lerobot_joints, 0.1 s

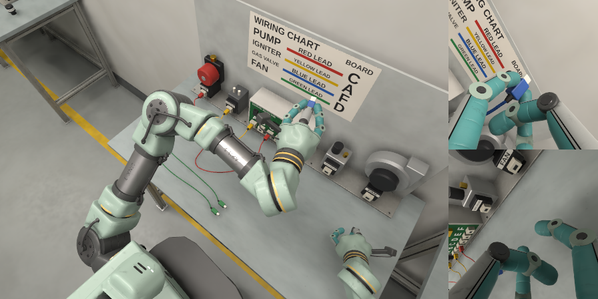R joints 53 51 -46 120 73 -86 -119, 585 -225 1008, 70 25 -67, -63 -22 -75, 36, tips 0 29 102, 22 12 146, -22 12 147. L joints 130 8 -96 102 97 -140 -28, 578 35 1404, 94 34 -3, 3 1 100, 22, tips 0 -29 102, 14 -5 150, -13 -4 149. Torso joints 376. Base. Camera 155 -128 1896, 35 39 -85, 71 -71 -3
{"right_j1.pos": 53.1, "right_j2.pos": 51.0, "right_j3.pos": -46.0, "right_j4.pos": 119.9, "right_j5.pos": 73.0, "right_j6.pos": -86.4, "right_j7.pos": -118.6, "right_grip.pos": 26, "right_thumb_x.pos": 0.0, "right_thumb_y.pos": 28.6, "right_thumb_z.pos": 102.2, "right_index_x.pos": 21.6, "right_index_y.pos": 12.4, "right_index_z.pos": 146.1, "right_middle_x.pos": -21.7, "right_middle_y.pos": 12.3, "right_middle_z.pos": 146.5, "left_j1.pos": 129.7, "left_j2.pos": 7.7, "left_j3.pos": -96.2, "left_j4.pos": 102.1, "left_j5.pos": 96.6, "left_j6.pos": -139.6, "left_j7.pos": -27.6, "left_grip.pos": 16, "left_thumb_x.pos": 0.0, "left_thumb_y.pos": -28.5, "left_thumb_z.pos": 102.5, "left_index_x.pos": 14.1, "left_index_y.pos": -4.7, "left_index_z.pos": 149.6, "left_middle_x.pos": -13.0, "left_middle_y.pos": -4.4, "left_middle_z.pos": 149.3, "t1.pos": 376.4, "forward.pos": 0.0, "left.pos": 0.0, "turn_left.pos": 0.0}

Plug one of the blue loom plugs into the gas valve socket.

{"right_j1.pos": 53.1, "right_j2.pos": 51.0, "right_j3.pos": -46.0, "right_j4.pos": 119.9, "right_j5.pos": 73.0, "right_j6.pos": -86.4, "right_j7.pos": -118.6, "right_grip.pos": 26, "right_thumb_x.pos": 0.0, "right_thumb_y.pos": 28.6, "right_thumb_z.pos": 102.2, "right_index_x.pos": 21.5, "right_index_y.pos": 12.4, "right_index_z.pos": 146.1, "right_middle_x.pos": -22.0, "right_middle_y.pos": 12.2, "right_middle_z.pos": 146.8, "left_j1.pos": 129.7, "left_j2.pos": 7.7, "left_j3.pos": -96.2, "left_j4.pos": 102.1, "left_j5.pos": 96.6, "left_j6.pos": -139.6, "left_j7.pos": -27.6, "left_grip.pos": 5, "left_thumb_x.pos": 0.0, "left_thumb_y.pos": -28.7, "left_thumb_z.pos": 102.3, "left_index_x.pos": 2.3, "left_index_y.pos": -2.5, "left_index_z.pos": 144.5, "left_middle_x.pos": -1.5, "left_middle_y.pos": -2.3, "left_middle_z.pos": 144.9, "t1.pos": 376.4, "forward.pos": 0.0, "left.pos": -0.1, "turn_left.pos": 0.0}
